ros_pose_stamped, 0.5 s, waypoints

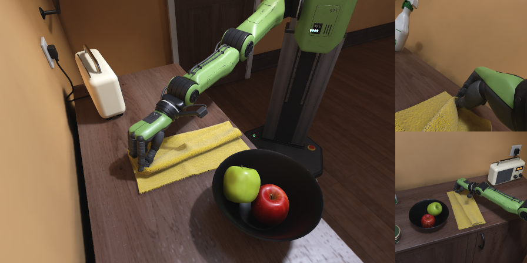R 847 -391 35, 51 -8 -86, 78 -38 50, 0, tips 15 37 126, 19 53 126, 7 45 63, -11 43 55. Camera 1157 -123 484, -70 -27 -66, -34 94 -2
pose: {position: {x: 0.8468, y: -0.3913, z: 0.0351}, orientation: {x: 0.806, y: 0.529, z: 0.199, w: 0.179}}
gripper: {position: 0.0000}
thumb: {thumb_x: 0.0145, thumb_y: 0.0366, thumb_z: 0.1256}
index: {index_x: 0.0190, index_y: 0.0527, index_z: 0.1261}
middle: {middle_x: 0.0067, middle_y: 0.0450, middle_z: 0.0629}
ring: {ring_x: -0.0108, ring_y: 0.0428, ring_z: 0.0555}

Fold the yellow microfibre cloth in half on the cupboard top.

pose: {position: {x: 0.8491, y: -0.3905, z: 0.0301}, orientation: {x: 0.796, y: 0.535, z: 0.204, w: 0.194}}
thumb: {thumb_x: 0.0166, thumb_y: 0.0562, thumb_z: 0.1190}
index: {index_x: 0.0193, index_y: 0.0364, index_z: 0.1197}
middle: {middle_x: 0.0067, middle_y: 0.0445, middle_z: 0.0632}
ring: {ring_x: -0.0103, ring_y: 0.0423, ring_z: 0.0565}
